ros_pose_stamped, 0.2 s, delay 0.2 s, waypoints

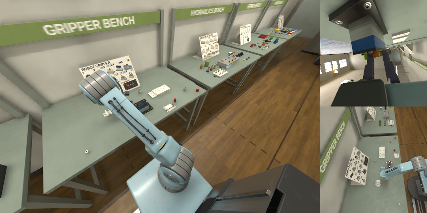R 567 -47 102, -20 -76 -62, 97 -26 0, 19. Base. Camera 3 135 666, 54 -42 -73, -62 -78 0
pose: {position: {x: 0.5667, y: -0.0469, z: 0.1016}, orientation: {x: 0.715, y: 0.546, z: -0.346, w: 0.267}}
gripper: {position: 0.0193}
base: {forward: 0.0000, left: 0.0000, turn_left: 0.000}

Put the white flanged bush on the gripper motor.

pose: {position: {x: 0.5662, y: -0.0291, z: 0.1192}, orientation: {x: 0.713, y: 0.546, z: -0.349, w: 0.268}}
gripper: {position: 0.0333}
base: {forward: 0.0000, left: 0.0001, turn_left: 0.000}
